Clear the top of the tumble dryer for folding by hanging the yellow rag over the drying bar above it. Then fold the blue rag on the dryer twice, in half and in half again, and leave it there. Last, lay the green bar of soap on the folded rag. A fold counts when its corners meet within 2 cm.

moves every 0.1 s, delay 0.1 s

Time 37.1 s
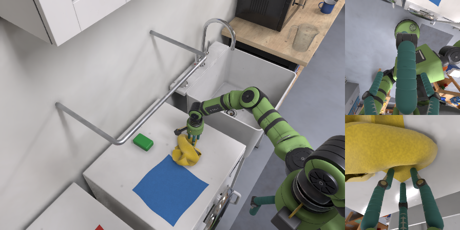C551 R528790446500600500419500559039e578690423 L554633292500600500484500599102e592612246

hold
hold
R501502500500500500490
hold
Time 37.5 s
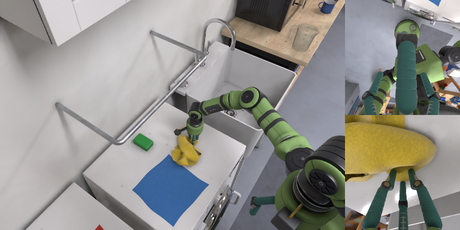C551 R528790447500600500419500558030e577690423 L554633292500600500484500599102e592612246

hold
hold
R500502500500500500490
hold
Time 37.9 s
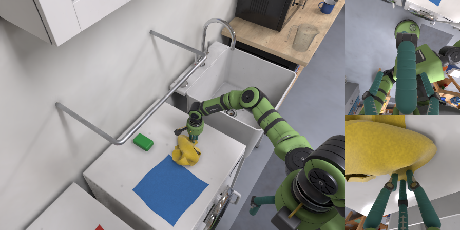C551 R528790447500600500419500558020e578690423 L554633292500600500484500599102e592612246

hold
hold
R500502500500500500495
R500502500500500499495
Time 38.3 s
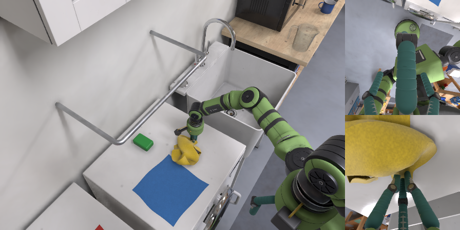C551 R528790447500600500419500558011e578690423 L554633293500600500484500599102e592612246

R500502501
hold
hold
hold
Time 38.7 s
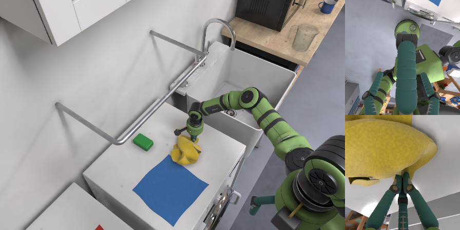C551 R528790447500600500419500559005e577690422 L554633292500600500484500599102e592612246

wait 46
R501499500
R503485501
R507468501
R510453499500502501500
R515448495501504501500
